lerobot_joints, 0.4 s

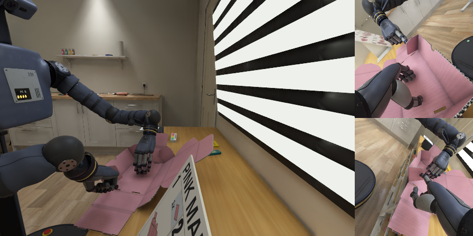R joints 20 45 -29 109 75 -75 -44, 435 -184 33, 0 0 -100, 21 98 0, 0, tips 33 78 95, 34 146 91, 5 40 64, -10 37 59, -21 37 56. L joints 44 19 -47 78 76 -81 -64, 516 39 17, 1 -1 -100, 20 98 -1, 53, tips 15 -13 124, 20 -82 125, 4 -79 125, -13 -81 122, -28 -83 110. Torso joints 656. Base. Camera 653 -605 376, 1 98 -22, 100 -1 2
{"right_j1.pos": 20.0, "right_j2.pos": 44.7, "right_j3.pos": -28.7, "right_j4.pos": 109.5, "right_j5.pos": 74.8, "right_j6.pos": -74.6, "right_j7.pos": -44.1, "right_grip.pos": 0, "right_thumb_x.pos": 33.4, "right_thumb_y.pos": 78.4, "right_thumb_z.pos": 95.2, "right_index_x.pos": 33.9, "right_index_y.pos": 146.5, "right_index_z.pos": 91.3, "right_middle_x.pos": 5.5, "right_middle_y.pos": 40.3, "right_middle_z.pos": 64.3, "right_ring_x.pos": -9.6, "right_ring_y.pos": 37.4, "right_ring_z.pos": 59.1, "right_little_x.pos": -21.4, "right_little_y.pos": 36.8, "right_little_z.pos": 56.4, "left_j1.pos": 44.2, "left_j2.pos": 19.2, "left_j3.pos": -47.4, "left_j4.pos": 77.8, "left_j5.pos": 76.0, "left_j6.pos": -81.0, "left_j7.pos": -64.0, "left_grip.pos": 55, "left_thumb_x.pos": 15.3, "left_thumb_y.pos": -13.0, "left_thumb_z.pos": 123.7, "left_index_x.pos": 20.5, "left_index_y.pos": -82.0, "left_index_z.pos": 125.0, "left_middle_x.pos": 4.2, "left_middle_y.pos": -79.5, "left_middle_z.pos": 125.0, "left_ring_x.pos": -12.5, "left_ring_y.pos": -81.4, "left_ring_z.pos": 121.9, "left_little_x.pos": -27.7, "left_little_y.pos": -83.1, "left_little_z.pos": 109.6, "t1.pos": 656.1, "forward.pos": 0.0, "left.pos": 0.0, "turn_left.pos": 0.0}

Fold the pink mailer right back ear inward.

{"right_j1.pos": 15.9, "right_j2.pos": 51.3, "right_j3.pos": -22.5, "right_j4.pos": 104.0, "right_j5.pos": 80.6, "right_j6.pos": -71.8, "right_j7.pos": -49.5, "right_grip.pos": 0, "right_thumb_x.pos": 33.4, "right_thumb_y.pos": 78.2, "right_thumb_z.pos": 95.4, "right_index_x.pos": 27.7, "right_index_y.pos": 143.9, "right_index_z.pos": 97.0, "right_middle_x.pos": 5.5, "right_middle_y.pos": 39.5, "right_middle_z.pos": 65.0, "right_ring_x.pos": -9.6, "right_ring_y.pos": 37.5, "right_ring_z.pos": 58.8, "right_little_x.pos": -21.1, "right_little_y.pos": 36.8, "right_little_z.pos": 56.5, "left_j1.pos": 43.6, "left_j2.pos": 18.9, "left_j3.pos": -47.9, "left_j4.pos": 76.1, "left_j5.pos": 75.6, "left_j6.pos": -80.4, "left_j7.pos": -65.3, "left_grip.pos": 53, "left_thumb_x.pos": 15.3, "left_thumb_y.pos": -14.6, "left_thumb_z.pos": 124.0, "left_index_x.pos": 20.5, "left_index_y.pos": -80.0, "left_index_z.pos": 125.1, "left_middle_x.pos": 4.1, "left_middle_y.pos": -79.7, "left_middle_z.pos": 125.1, "left_ring_x.pos": -12.5, "left_ring_y.pos": -81.6, "left_ring_z.pos": 121.9, "left_little_x.pos": -26.9, "left_little_y.pos": -83.0, "left_little_z.pos": 109.6, "t1.pos": 655.3, "forward.pos": -0.1, "left.pos": 0.0, "turn_left.pos": 0.0}
